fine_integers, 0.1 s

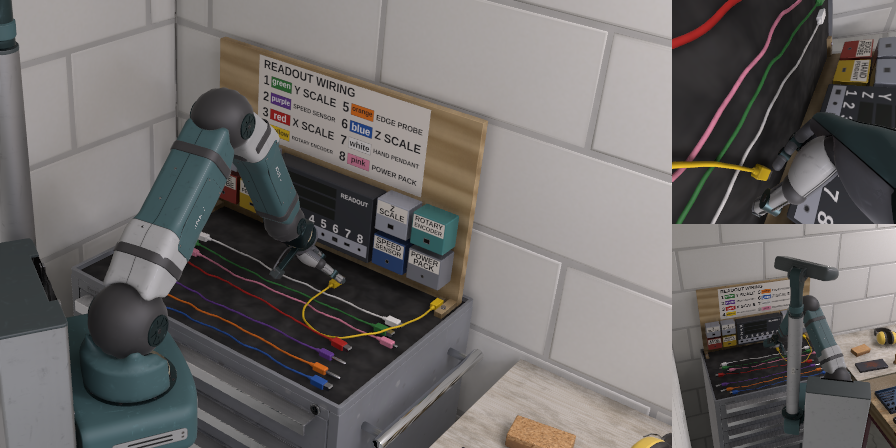R 573 361 26, 70 -18 -70, 5 98 -20, 29, tips 15 -5 124, 20 39 114, 5 40 64. Base. Camera -255 -1235 1118, 41 78 -48, 90 -43 6
57300,36078,2592,-374,23557,-2586,2930,1512,-466,12438,1982,3931,11425,503,3998,6389,0,0,0

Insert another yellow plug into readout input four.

57583,36331,2369,109,23590,-2292,2941,1491,-475,12435,1981,3884,11338,503,3953,6436,16,0,-3
